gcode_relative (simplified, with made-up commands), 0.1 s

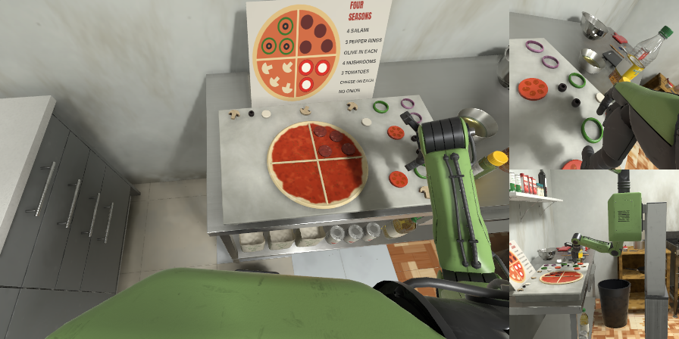R 473 -424 995, 0 0 -100, 41 -91 0, 37, tips 15 11 113, 15 83 114, 6 44 74, -10 40 66. Camera 114 4 1583, 47 3 -88, 7 -100 0

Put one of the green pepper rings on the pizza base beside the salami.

G91 G1 X-0.9 Y-4.7 Z-1.0 A0.0 B0.0 C-1.3 S36.8
